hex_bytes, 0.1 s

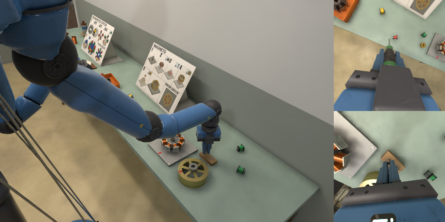R 178 786 789, 0 100 -1, 100 0 3, 8. L -336 595 1026, 34 85 40, 76 0 -65, 30. Base. Camera 836, 0 59 81, 100 -1 0

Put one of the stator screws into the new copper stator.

80F7DD72D800800800EF3800800800800800800FEE800800800
